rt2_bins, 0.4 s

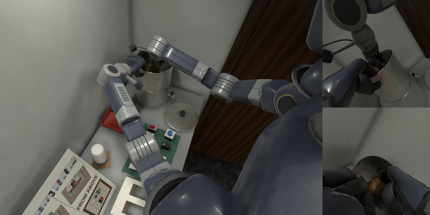R 648 -214 943, 0 0 -100, 70 -71 0, 44, tips 15 18 124, 21 78 125, 3 77 125, -13 71 122, -27 85 109. L 626 -128 970, 15 -44 -89, -28 84 -46, 0, tips 15 -39 124, 21 -53 125, 4 -55 124, -13 -65 120, -27 -77 109. Base. Camera 100 284 1638, 40 -43 -81, -64 -76 9

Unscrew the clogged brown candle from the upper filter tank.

0 128 128 129 129 128 157 177 128 128 128 128 128 128 128 128 128 128 128 128 128 128 128 128 128 128 128 128 128 255 128 128 128 128 128 128 128 128 128 128 128 128 128 128 128 128 128 128
